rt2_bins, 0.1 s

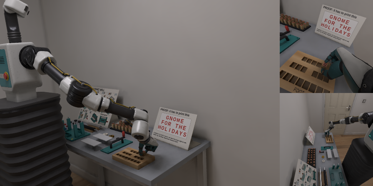R 274 -598 42, 4 41 -91, 100 -9 0, 12, tips 16 28 124, 16 66 125, 6 44 66, -10 42 58, -22 40 52. Base. Camera -631 -1367 595, 75 63 -20, 63 -77 -8

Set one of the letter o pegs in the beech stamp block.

0 128 128 132 128 128 128 222 128 128 128 128 128 128 128 129 132 129 126 129 128 128 128 128 128 128
